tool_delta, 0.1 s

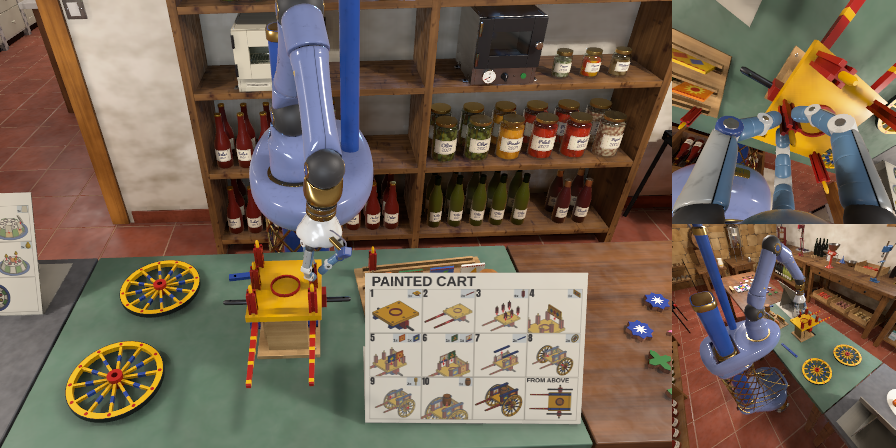R -58 741 832, -11 99 2, -99 -10 -8, 16, tips 0 -12 144, 17 8 146, -15 7 147. Base. Camera 937, -1 60 80, 100 2 0

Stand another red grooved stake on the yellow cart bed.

R500500500500500500518t500488502i506505500m493505500 B500500500
